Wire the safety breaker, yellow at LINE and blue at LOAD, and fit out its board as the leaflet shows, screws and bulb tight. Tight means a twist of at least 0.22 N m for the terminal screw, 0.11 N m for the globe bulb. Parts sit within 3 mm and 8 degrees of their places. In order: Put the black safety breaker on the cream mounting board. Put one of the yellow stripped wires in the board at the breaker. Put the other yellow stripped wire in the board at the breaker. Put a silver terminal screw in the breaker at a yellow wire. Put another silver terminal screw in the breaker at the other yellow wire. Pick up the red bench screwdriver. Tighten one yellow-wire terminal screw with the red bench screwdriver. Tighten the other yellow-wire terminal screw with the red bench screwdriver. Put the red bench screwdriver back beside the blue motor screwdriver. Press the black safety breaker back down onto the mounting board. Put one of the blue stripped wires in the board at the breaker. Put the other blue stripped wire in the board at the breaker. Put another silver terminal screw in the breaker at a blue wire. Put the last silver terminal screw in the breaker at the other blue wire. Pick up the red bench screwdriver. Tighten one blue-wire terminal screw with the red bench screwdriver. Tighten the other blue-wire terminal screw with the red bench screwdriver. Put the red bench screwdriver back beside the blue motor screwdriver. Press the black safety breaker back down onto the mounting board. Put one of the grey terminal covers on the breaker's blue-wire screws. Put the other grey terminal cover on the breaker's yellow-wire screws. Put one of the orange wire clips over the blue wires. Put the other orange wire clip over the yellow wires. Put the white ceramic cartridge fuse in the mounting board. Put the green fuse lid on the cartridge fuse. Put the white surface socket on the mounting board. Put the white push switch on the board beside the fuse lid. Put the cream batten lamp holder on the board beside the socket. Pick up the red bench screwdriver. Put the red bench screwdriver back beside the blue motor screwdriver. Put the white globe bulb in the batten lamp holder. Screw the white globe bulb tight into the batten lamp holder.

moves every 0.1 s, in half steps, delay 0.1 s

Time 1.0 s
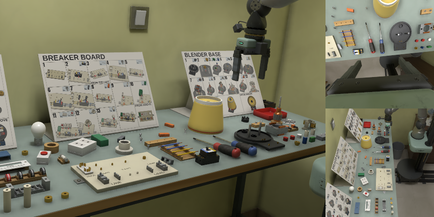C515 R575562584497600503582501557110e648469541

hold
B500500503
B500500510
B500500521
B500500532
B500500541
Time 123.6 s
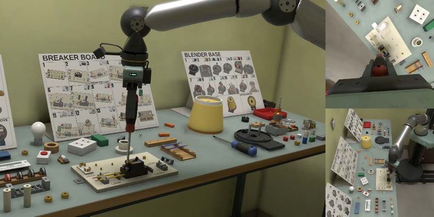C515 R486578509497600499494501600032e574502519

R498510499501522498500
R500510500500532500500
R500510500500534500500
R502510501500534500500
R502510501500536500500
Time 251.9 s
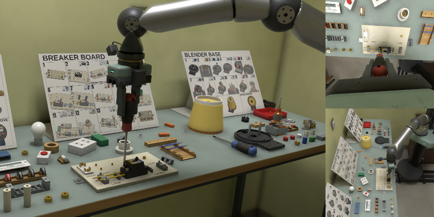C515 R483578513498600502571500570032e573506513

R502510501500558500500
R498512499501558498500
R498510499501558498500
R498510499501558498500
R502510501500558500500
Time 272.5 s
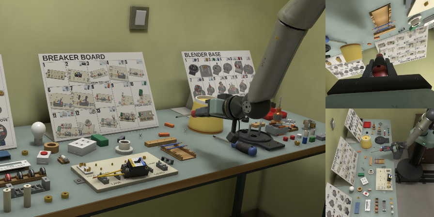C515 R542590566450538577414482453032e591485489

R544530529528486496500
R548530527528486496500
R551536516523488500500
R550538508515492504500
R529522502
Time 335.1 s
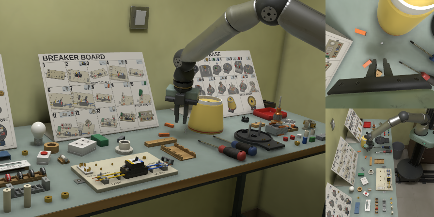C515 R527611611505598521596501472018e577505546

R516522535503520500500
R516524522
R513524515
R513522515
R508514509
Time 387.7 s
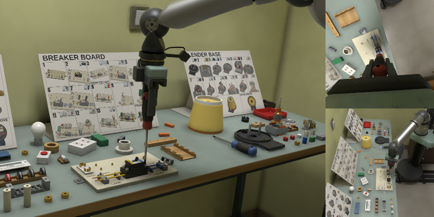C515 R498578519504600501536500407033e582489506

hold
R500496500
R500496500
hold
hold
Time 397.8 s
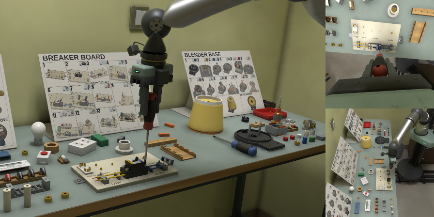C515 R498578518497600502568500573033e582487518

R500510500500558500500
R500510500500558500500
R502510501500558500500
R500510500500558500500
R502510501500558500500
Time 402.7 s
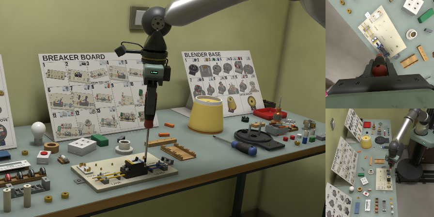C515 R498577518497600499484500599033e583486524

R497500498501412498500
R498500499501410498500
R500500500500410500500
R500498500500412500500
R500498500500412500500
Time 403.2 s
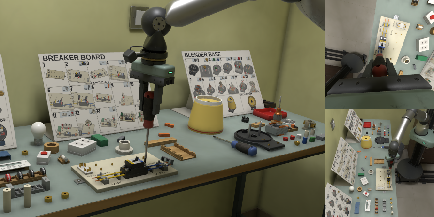C515 R498577517498600498420500560033e582488529

R500500500500412500500
R502500501500412500500
R501500498500410500500
R500500500500410500500
R500500500500432500500
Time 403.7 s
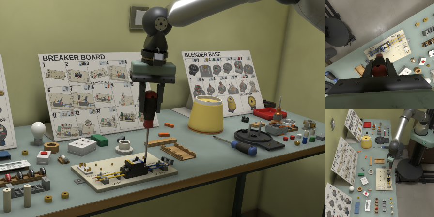C515 R499577518501600498404500470033e582489535

R498500499500468500500
hold
hold
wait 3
R502502501
R500504500
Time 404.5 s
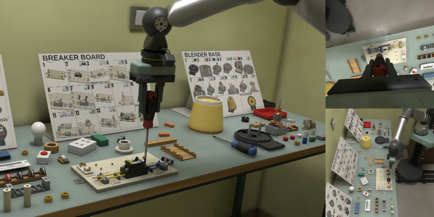C515 R499577518501600498413500450033e582490537

R500506500
R500506500
R500506500
hold
R500506500
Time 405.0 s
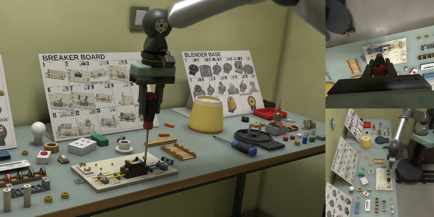C515 R499578518501600498413500450033e582490537

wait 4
R500506500
hold
R500508500
hold
R500510500500512500500
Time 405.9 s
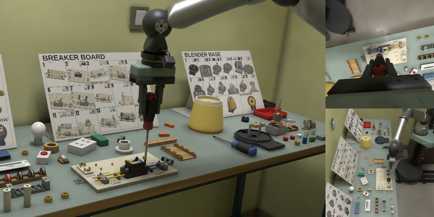C515 R499578518501600498413500450033e582490537

R500510500500536500500
R500510500500552500500
R500508500500556500500
R500510500500556500500
R500508500500558500500
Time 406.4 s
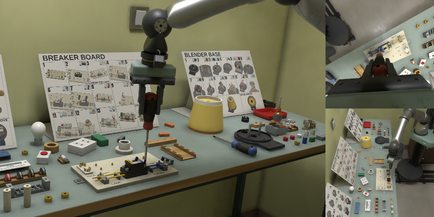C515 R499578518500600497402500481033e582489535

R502508501500558500500
R502508501500558500500
R502510501500558500500
R498510499501558498500
R498510499501558498500
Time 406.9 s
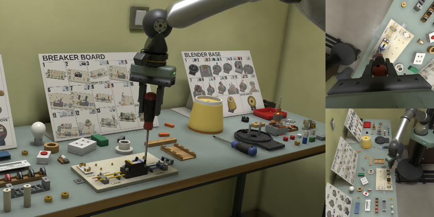C515 R499578518498600497406500535033e582488531

R502510501500556500500
R502508501500556500500
R498508499501558498500
R498510499501558498500
R502510501500558500500
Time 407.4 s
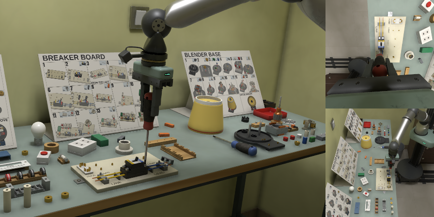C515 R498578517498600498438500578033e582488527

R502508501500558500500
R503508500500558500500
R498508499501558498500
R498508499501556498500
R503510500500556500500
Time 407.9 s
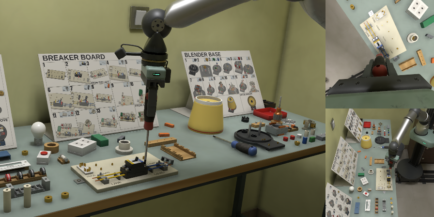C515 R498578518497600499488501599033e582487523

R504510498502558501500
R498508499501558498500
R497508500500558497500
R502510501500558500500
R504510498502558501500
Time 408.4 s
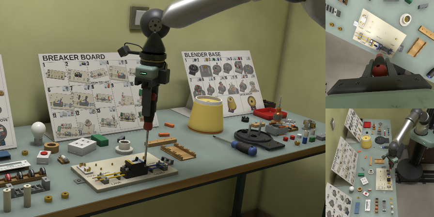C515 R497578518497600501541500591033e582487519

R502508501500558500500
R500508503498558499500
R500510497501556498500
R501510496503556500500
R503510500500558500500
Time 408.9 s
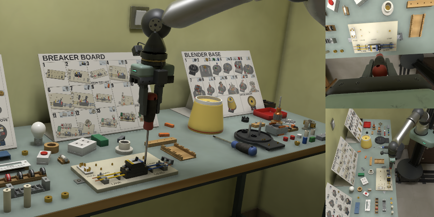C515 R498578519498600501579501562033e582487515

R500508503498558499500
R497508500500558497500
R500510497501558498500
R504510498502558501500
R503508500500558500500
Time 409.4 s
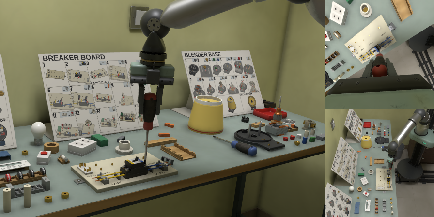C515 R497578519500600502599500512033e582488512

R500508497501558498500
R500510497501556498500
R503510500500556500500
R499508502498558499500
R500510503498558499500
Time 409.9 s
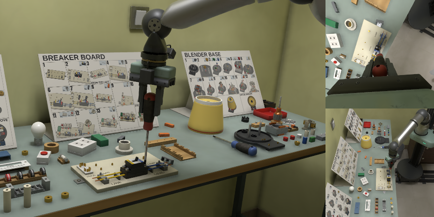C515 R498578519500600503589501454033e582488507

R500510497501558498500
R501510496503558500500
R500510497501558498500
R501504498500542500500
R501498498500514500500
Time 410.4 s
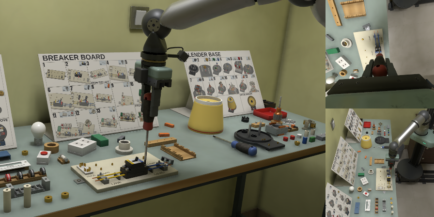C515 R498578519502600502552501415033e582489503

R503496500500498500500
R500496503498492499500
R500496503498492499500
R500498500
R501496498
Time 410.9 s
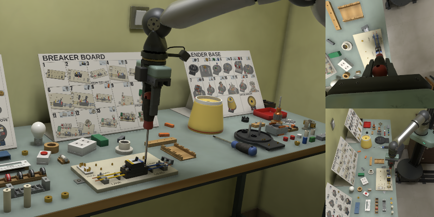C515 R499578519502600501550500413033e582489504

R500494500
R500496500
hold
hold
hold
hold
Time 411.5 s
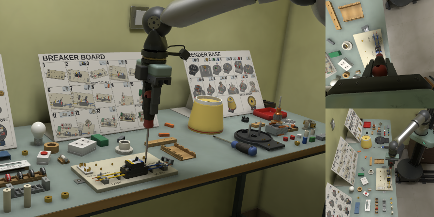C515 R499577519502600501550500414033e583489504

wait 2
R500500500500494500500
R500500500500462500500
R500498500500428500500
R500498503500414500500
R500500500500412500500
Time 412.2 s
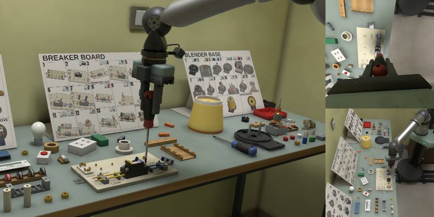C515 R498577519502600502578500438033e583488506

R500500500500412500500
R500500500500412500500
R499498502500412500500
R500498500500410500500
R501500498500410500500
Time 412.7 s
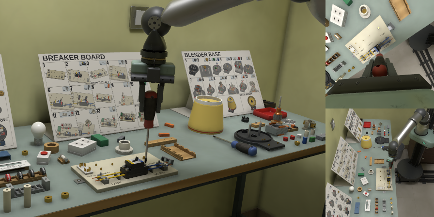C515 R498577519499600503598500518033e583487512

R500500500500412500500
R500500500500412500500
R500500500500412500500
R502500501500412500500
R500500500500410500500
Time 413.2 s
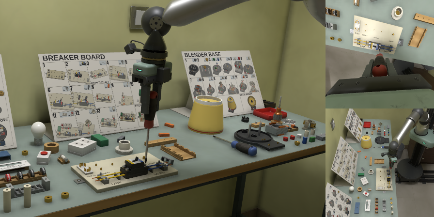C515 R498577518497600501551500586033e583486517

R499500502500410500500
R500500500500412500500
R502500501500412500500
R500500500500412500500
R500500500500412500500
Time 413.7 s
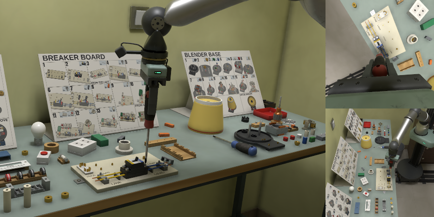C515 R498577518497600499469500595033e583486523

R499500502500410500500
R499498502500410500500
R500498497502412501500
R500500497502412501500
R500500500500410500500
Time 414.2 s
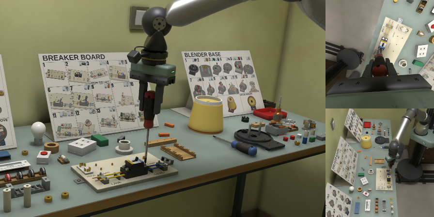C515 R499577517499600498408500539033e583487529

R502500501500412500500
R500498500500412500500
R500500500500410500500
R502502501500416500500
R503500500500450500500
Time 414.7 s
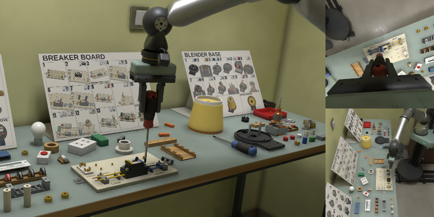C515 R499577518501600497407500464033e583489535

R500498500500484500500
hold
hold
R500500500500500500500
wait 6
R498498499
hold
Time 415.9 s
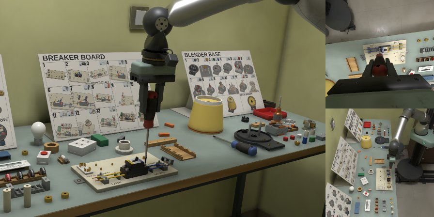C515 R499577518501600498417500444033e582489537

hold
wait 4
R500502500
R500504500
R500504500
R500504500
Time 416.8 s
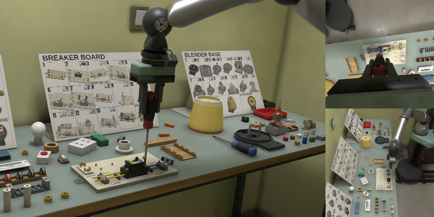C515 R499577518501600498417500444033e582490537

R500506500
R500506500
R500506500
hold
hold
hold
